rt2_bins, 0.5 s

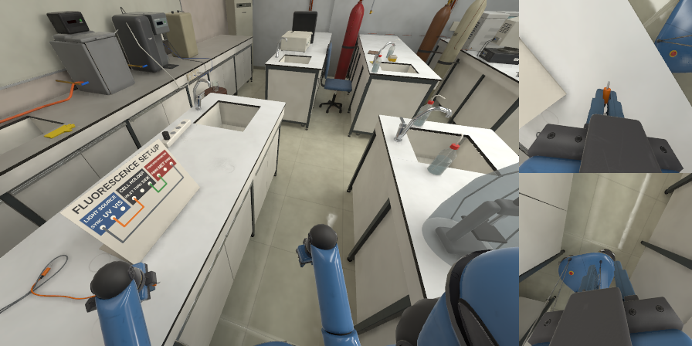R 374 -248 14, 11 -1 -99, 1 -100 1, 31. L 382 286 64, 25 7 -97, -95 -18 -25, 11. Base. Head -11 43. Camera 110 -17 753, 71 -14 -69, -20 -98 0

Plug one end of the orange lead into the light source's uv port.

0 128 128 128 128 128 128 172 156 53 122 110 133 139 255 128 128 128 128 128
